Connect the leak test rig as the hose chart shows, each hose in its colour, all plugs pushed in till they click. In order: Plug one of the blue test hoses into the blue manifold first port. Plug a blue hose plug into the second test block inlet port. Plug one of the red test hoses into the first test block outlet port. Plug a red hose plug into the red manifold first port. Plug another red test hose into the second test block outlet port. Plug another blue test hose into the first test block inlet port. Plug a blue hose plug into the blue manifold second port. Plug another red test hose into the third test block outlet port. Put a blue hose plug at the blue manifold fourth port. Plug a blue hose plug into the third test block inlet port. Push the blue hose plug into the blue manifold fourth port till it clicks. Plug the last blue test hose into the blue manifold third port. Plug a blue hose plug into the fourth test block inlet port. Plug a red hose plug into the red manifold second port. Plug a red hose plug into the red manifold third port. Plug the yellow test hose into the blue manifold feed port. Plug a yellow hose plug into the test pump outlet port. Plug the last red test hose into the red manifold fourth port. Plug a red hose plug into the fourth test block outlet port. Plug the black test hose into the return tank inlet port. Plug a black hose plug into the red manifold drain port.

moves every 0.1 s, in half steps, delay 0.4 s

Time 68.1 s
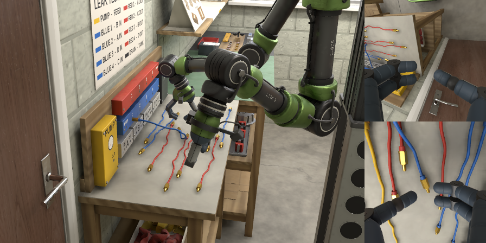C523 R499674654490599502401490508024t500479630i512520630m488520631e563594620 L505618470485590542464534413024t500521630i512480630m488480631e585602502

R502532501
R502522501
R503516499
R500514500t500498502
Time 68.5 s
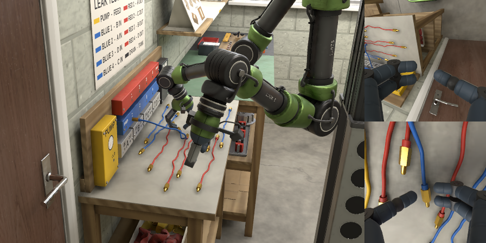C523 R499685654493600499401493487024t500479630i512520630m488520631e557591622 L505618470485590542464534413024t500521630i512480630m488480631e585602502

Rt500497503
R498512499t500500503i500496500m500496500
Rt500502503i500495500m500495500
Rm500495500
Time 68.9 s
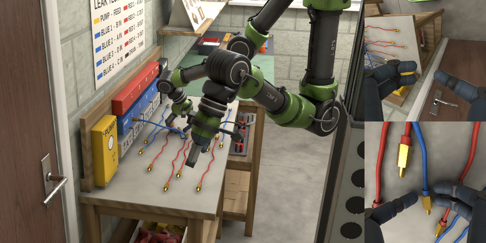C523 R499689654494600500401494485022t500481627i512520630m488520631e554589623 L506618470485590542464534413024t500521630i512480630m488480631e585602502

Ri500495500m500495500
Rt500501503i500495500m500495500
R501508498t500497503i500495500m500500501
R499504497i500495500m500501500
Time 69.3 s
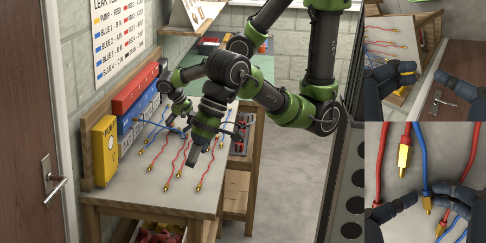C523 R499689654494600500401494485018t500482627i512517630m488517631e553588623 L505618470485590542464534413024t500521630i512480630m488480631e585602502

R501500498i500500499m500499500
R501496498t500503500i500497498m500495498
R503488499t500509496i500494496m500491496
R504476500t500513493i500491495m500490495
